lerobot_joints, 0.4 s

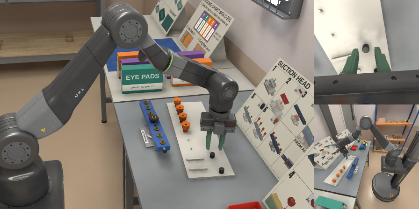R joints -10 54 63 0 63 117, 680 43 54, 0 0 -100, 96 -29 0, 31. Torso joints 476. Base. Camera 226 -861 809, 22 83 -52, 97 -24 4
{"j1.pos": -10.0, "j2.pos": 54.2, "j3.pos": 63.1, "j4.pos": -0.2, "j5.pos": 62.8, "j6.pos": 116.8, "grip.pos": 28, "t1.pos": 476.1, "forward.pos": 0.0, "left.pos": 0.0, "turn_left.pos": 0.0}

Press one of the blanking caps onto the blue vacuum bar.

{"j1.pos": -10.1, "j2.pos": 54.6, "j3.pos": 63.2, "j4.pos": -0.1, "j5.pos": 62.2, "j6.pos": 116.8, "grip.pos": 28, "t1.pos": 476.1, "forward.pos": 0.0, "left.pos": 0.0, "turn_left.pos": 0.0}
